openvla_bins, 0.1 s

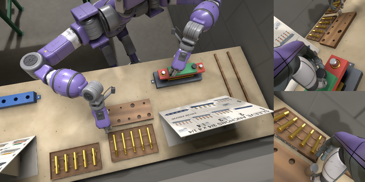R -149 155 825, -4 31 95, 24 92 -29, 41, tips 15 19 124, 24 75 125, 6 75 125, -10 40 66. L 190 -114 868, -4 31 95, 33 -90 30, 20, tips 15 -28 124, 24 -64 125, 6 -64 125, -10 -43 55. Base. Camera 920, 4 -31 -95

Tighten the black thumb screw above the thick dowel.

128 128 128 128 128 128 111 128 128 128 128 128 128 128 128 128 128 128 128 128 128 128 127 136 153 15 128 128 128 128 128 128 128 128 128 128 128 128 128 128 128
